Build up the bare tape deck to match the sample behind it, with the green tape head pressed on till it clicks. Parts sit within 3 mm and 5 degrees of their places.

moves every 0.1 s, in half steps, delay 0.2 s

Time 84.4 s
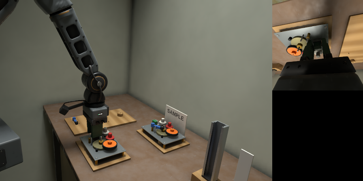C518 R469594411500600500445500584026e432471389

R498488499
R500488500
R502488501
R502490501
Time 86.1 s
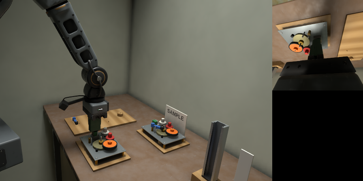C518 R469590411500600500445500584000e429469387

hold
R500502500
R500504500
R500506500
R500506500
R500506500
R500510500
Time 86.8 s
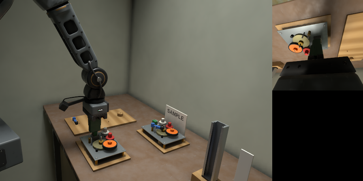C518 R469590411500600500445500584000e429469387

R500514500
R500518500
R500522500
R500526500
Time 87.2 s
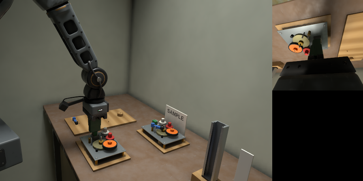C518 R469590411500600500445500584000e430469387

R500528500
R500532500
R500534500
R500536500
R500538500
R500540500
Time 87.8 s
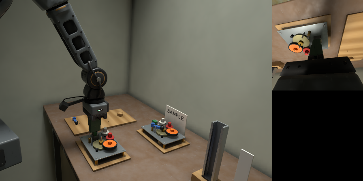C518 R469590411501600501445500584000e430470388

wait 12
R500538500
R500532500
R500526500
R500518500
R500510500
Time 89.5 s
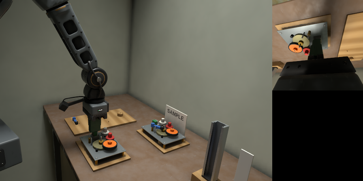C518 R469590411501600500445500584000e430470388

R498502499
R498498499
R498496499500500500527
R500496500
